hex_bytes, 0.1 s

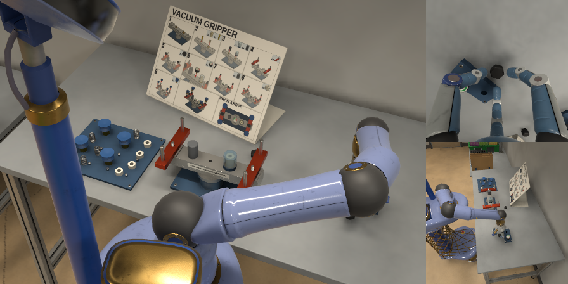R 372 1096 939, 0 100 0, -100 0 9, 40, tips 0 -28 147, 24 14 147, -24 14 147. Base. Camera 1145, 1 68 73, 100 -1 0

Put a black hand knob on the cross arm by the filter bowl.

8007FF82C800800800BB48008008007F47F8804800800800800800800
